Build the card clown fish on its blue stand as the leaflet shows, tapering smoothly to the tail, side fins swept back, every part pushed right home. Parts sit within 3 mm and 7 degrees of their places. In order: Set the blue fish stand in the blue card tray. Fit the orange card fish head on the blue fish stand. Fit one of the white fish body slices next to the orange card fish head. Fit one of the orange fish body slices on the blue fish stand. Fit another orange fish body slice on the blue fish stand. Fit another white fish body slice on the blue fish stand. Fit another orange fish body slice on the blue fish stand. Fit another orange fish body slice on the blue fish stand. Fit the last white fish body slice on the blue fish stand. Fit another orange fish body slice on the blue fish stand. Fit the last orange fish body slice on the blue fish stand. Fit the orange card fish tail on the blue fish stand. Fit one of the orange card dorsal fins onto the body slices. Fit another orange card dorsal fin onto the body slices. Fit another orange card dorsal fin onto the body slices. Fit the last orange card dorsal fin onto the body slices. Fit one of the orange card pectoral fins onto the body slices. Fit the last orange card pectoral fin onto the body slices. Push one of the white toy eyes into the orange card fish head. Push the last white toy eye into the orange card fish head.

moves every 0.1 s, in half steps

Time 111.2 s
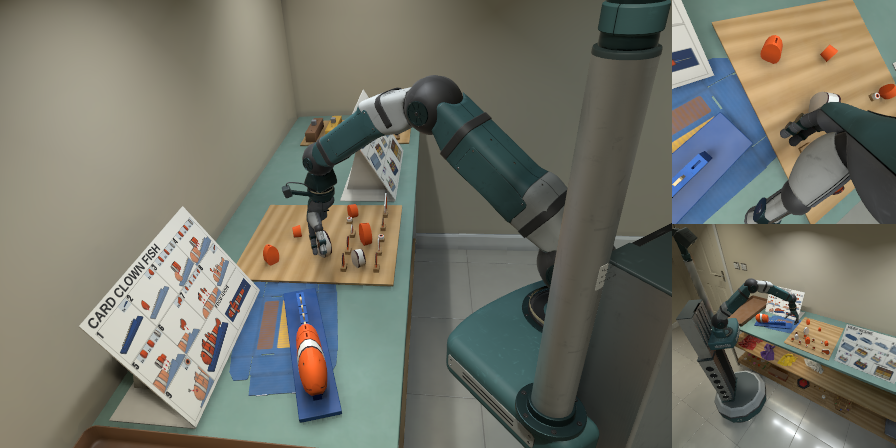C531 R476670503510585448473552581089t515494624i524599626m506599626e537567453

R505500570527444514500
R505502570530444511500
R505502570533444510500
R507504566531450505500
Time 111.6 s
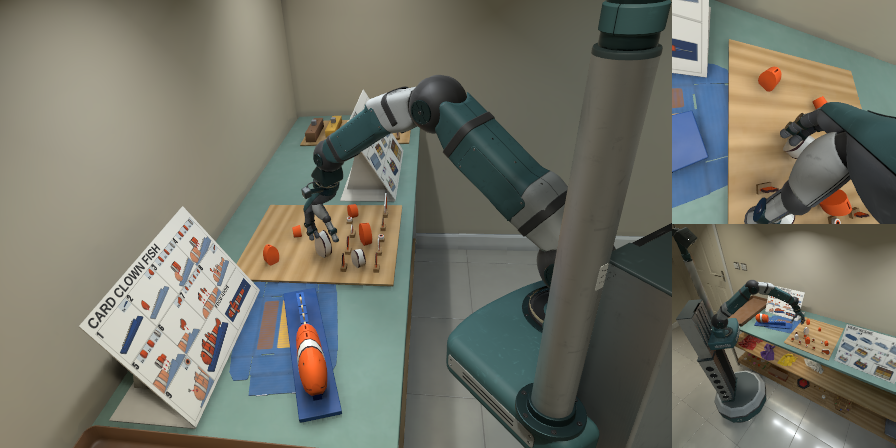C531 R477670520520595476438532572089t515494624i524599626m506599626e539568456

R505508561530456502500
R503522542521470502500
R503536520511486501500
R502530505
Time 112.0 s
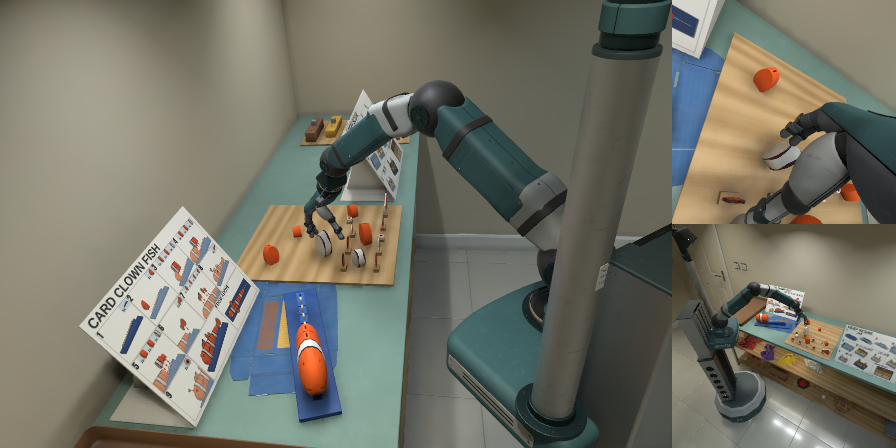C531 R478676528523597492425523562089t515494624i524599626m506599626e539571459

R502514501
hold
R501500498500500500500
R500500500
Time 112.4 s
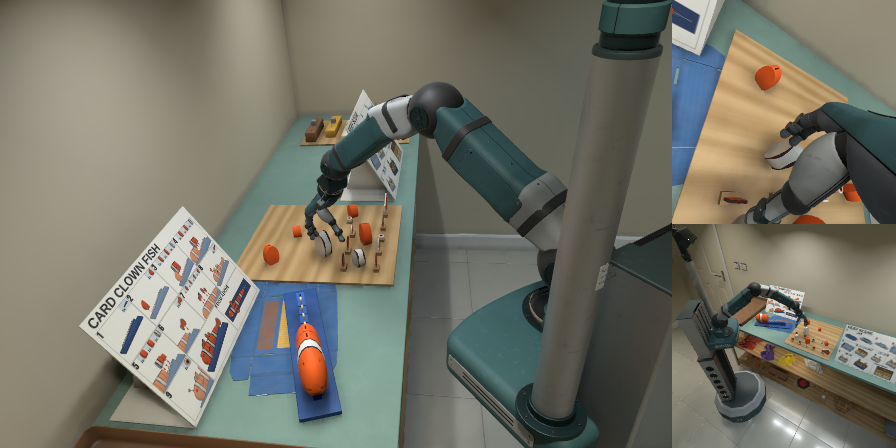C531 R478677528523597492425523562089t515494624i524599626m506599626e539572460

hold
R498498504
R494498517499504502500
R486498531499508502500
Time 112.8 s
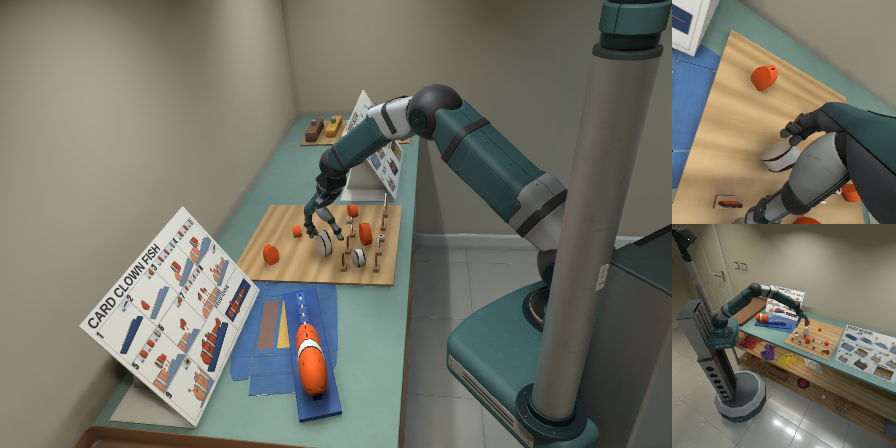C531 R477676530522597491426522564089t515494624i524599626m506599626e539573460

R482498545497510501500
R482498549497510501500
R485498542499508502500
R489498530499506502500
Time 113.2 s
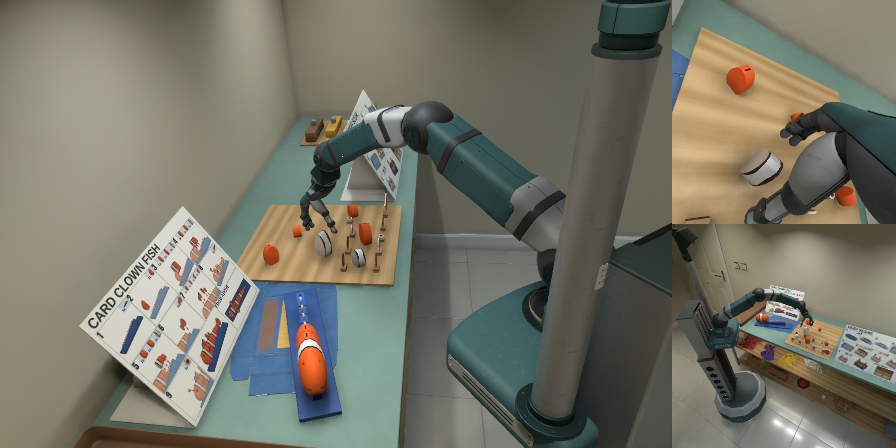C531 R474676539521597488430523568089t515494624i524599626m506599626e537582465

R494500517
R497500505
hold
hold
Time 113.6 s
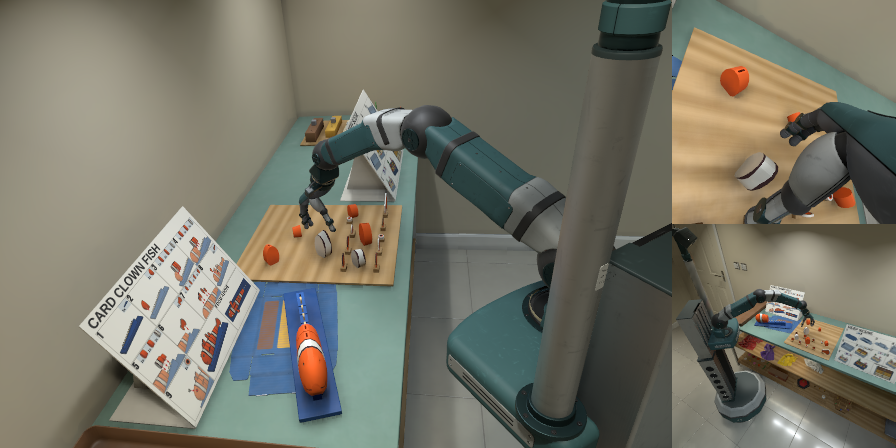C531 R473676541520597488431523569089t515494624i524599626m506599626e536584466

hold
hold
hold
R498500499
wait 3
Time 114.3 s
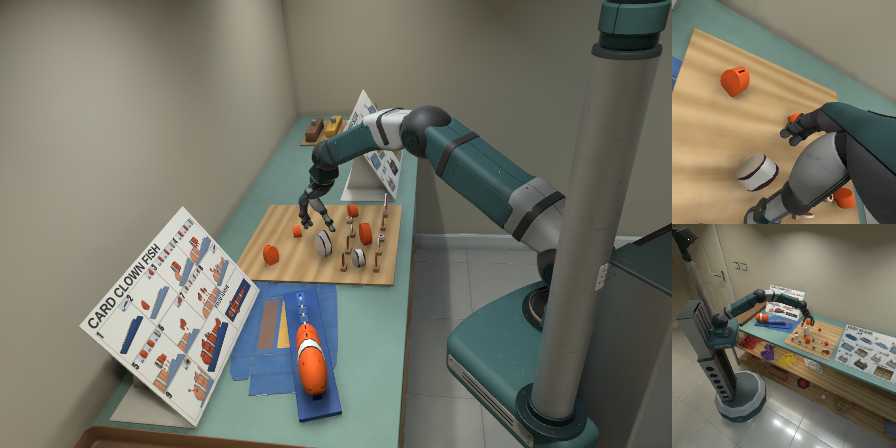C531 R473676541520597488431523569089t515494624i524599626m506599626e536584466

R504516500t500510501i500492500m500492500
R506532501t500514501i500489500m500489500
R504544500t500513500i500489500m500489500
R503546499t500501500i499500500m500499500
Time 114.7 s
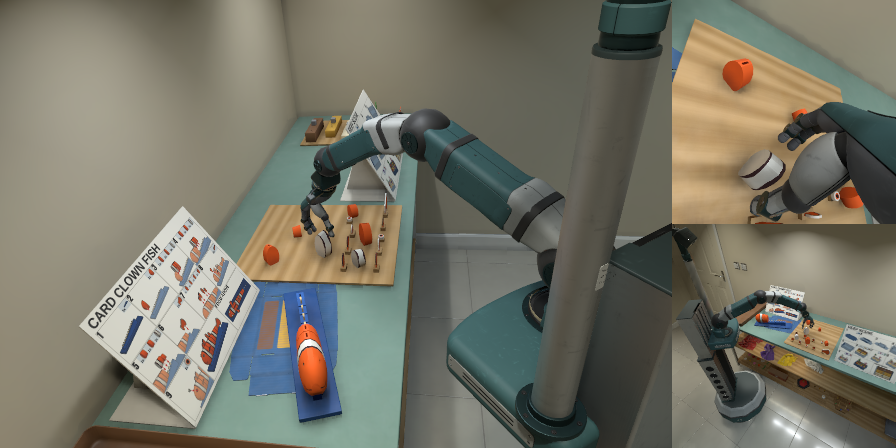C531 R474682541521597488431523569067t516506625i524588626m506589626e536587467

R503538499t500511500i499495500m500494499
R500530500t500502500i500499500m500498500
R500516500t500513499i500493500m500493499
Rt500498499i500498499m500498500
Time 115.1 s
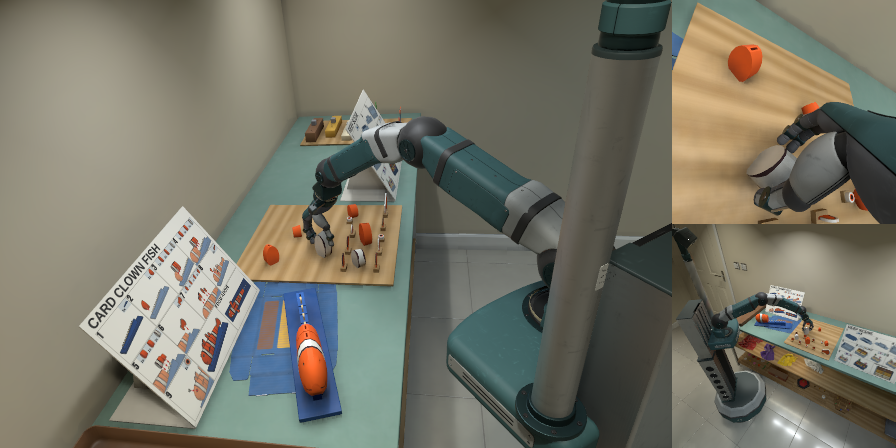C531 R474688540521597488431523569057t516513625i524585626m506585625e535590468

Rt500507499i500496499m500495499
Rt500494500i500501500m500501500
Rt500504500i500495500m500495500
hold
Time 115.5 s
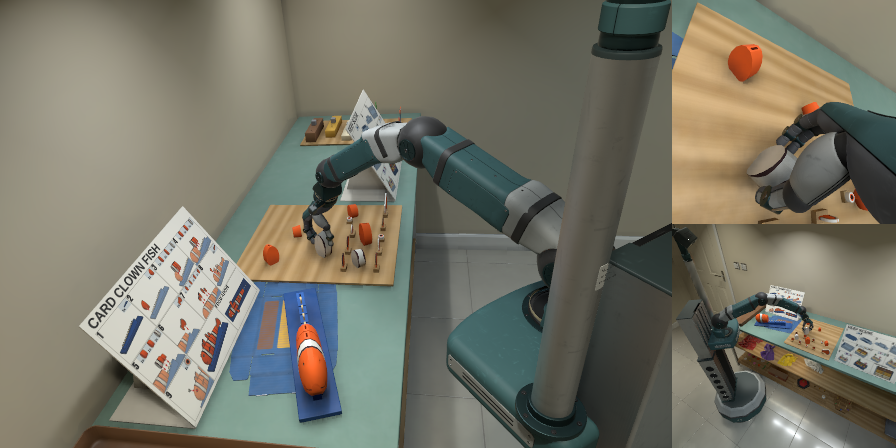C531 R474688540520597488431523569050t515515624i523580625m506580625e535590468

hold
Rt500504500i500495500m501496500
Rm501496500
Rt500499500i500496500m500496500
